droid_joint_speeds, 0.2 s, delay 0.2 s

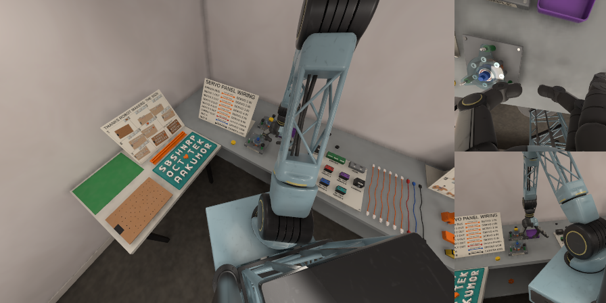R joints 19 32 -11 125 15 24 87, 519 -249 94, 1 0 -100, -63 -78 -1, 27, tips 0 -27 158, 30 121 160, 0 24 160, -30 122 159. Torso joints 502. Base. Camera 9 187 872, 54 -13 -83, -24 -97 0

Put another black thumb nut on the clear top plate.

[0.48, 0.12, 0.05, -0.30, -0.14, 0.14, -0.34, 0.82, 0.000, 0.000, 0.000, 0.000, -0.006, 0.005, 0.000, 0.000, 0.000, 0.000, -0.002, 0.006, -0.002, 0.000, 0.000, 0.00]
